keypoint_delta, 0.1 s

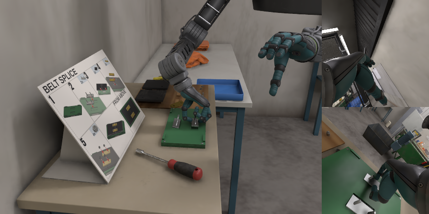R 112 465 932, -13 98 -14, 99 12 -8, 10, tips 17 29 107, 18 63 109, 7 45 63, -10 43 56. L 224 179 588, -54 57 -61, 38 82 42, 96, tips 15 12 123, 21 -106 124, 4 -106 125, -13 -107 122. Base. Camera 479, -1 39 92, 100 2 0

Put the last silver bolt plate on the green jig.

R490500498529505504508500506t500510495i502488494m500500500r500500500 L500500500t500500500i500500500m500500500 B500500500
